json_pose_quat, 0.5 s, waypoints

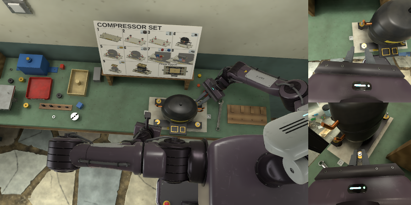R 434 72 59, -44 60 -67, 80 59 0, 12. L 291 306 130, 56 -10 -82, -17 -98 0, 32. Base. Camera -15 275 1339, 32 2 -95, 5 -100 0
{"right": {"position": [0.434, 0.072, 0.059], "rotation": [0.363, -0.411, -0.815, -0.184], "gripper": 0.012}, "left": {"position": [0.291, 0.306, 0.130], "rotation": [0.028, 0.950, -0.082, 0.299], "gripper": 0.032}, "base": [0.000, 0.000, 0.000]}

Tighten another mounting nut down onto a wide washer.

{"right": {"rotation": [0.323, -0.552, -0.727, -0.252], "gripper": 0.000}, "left": {"position": [0.291, 0.305, 0.130]}}
